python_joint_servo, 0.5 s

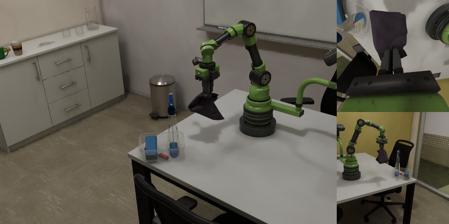R joints 20 15 96 -24 82 57, 271 -98 291, -1 0 -100, -98 18 1, 6. Camera 1471 820 960, -64 -62 -46, -67 74 -6
arm.servo_j([0.345, 0.269, 1.671, -0.411, 1.430, 1.001])
arm.gripper.move(0.006)

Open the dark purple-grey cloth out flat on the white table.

arm.servo_j([0.208, 0.405, 1.471, -0.442, 1.505, 0.703])
arm.gripper.move(0.005)
